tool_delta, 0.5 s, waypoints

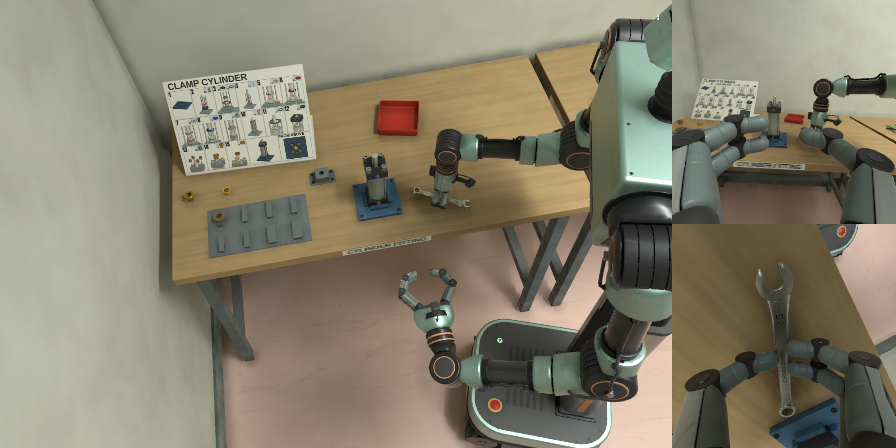R 186 1440 1004, 0 100 -1, -41 -1 -91, 8, tips 0 -14 129, 12 11 130, -12 11 130. L 92 1237 662, -16 -11 98, 99 0 16, 29, tips 0 24 129, 12 -23 131, -12 -23 131. Base. Camera 2317, -7 84 54, 100 9 0

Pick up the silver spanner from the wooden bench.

R465523497500500495492t500502499i500498499m500498499 L500500500500500500499t500500500i500501500m500500500 B500500500
